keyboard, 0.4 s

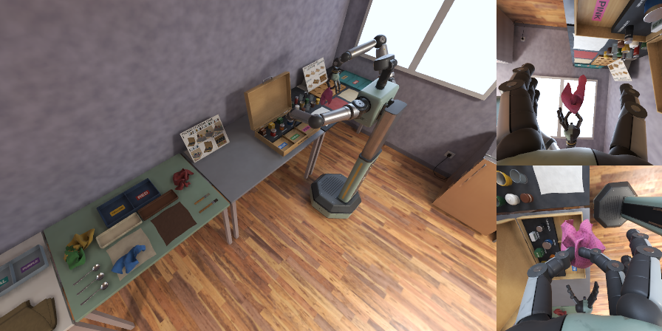R 738 1135 1895, 0 100 -1, 68 0 -73, 0, tips 0 -12 143, 23 77 145, 0 5 143, -23 78 145. L 490 1296 1677, 63 51 59, -68 0 73, 126, tips 0 76 145, 23 -74 147, 0 -74 147, -23 -74 147. Base. Camera 1618, -1 76 65, 100 1 0

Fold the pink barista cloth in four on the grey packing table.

R> a2 s3 L> a2 f1 s2 B 3 42 0.0
